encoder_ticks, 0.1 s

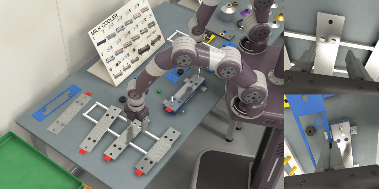R joints -18 5 33 122 -3 20 -45, 314 -112 123, 0 -2 -100, -91 43 -1, 5. L joints 8 43 21 83 0 34 58, 498 247 48, -1 -1 -100, -91 41 1, 67. Torso joints 754. Base. Camera 225 1334 1445, 15 -66 -73, -97 -23 0
1848,2104,2424,3434,2019,2281,1538,5,2135,2541,2283,2995,2052,2430,2709,67,754,0,0,2048

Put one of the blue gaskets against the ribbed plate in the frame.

1781,2128,2413,3399,2049,2297,1565,0,2165,2595,2258,2928,2052,2460,2691,67,754,0,0,2048
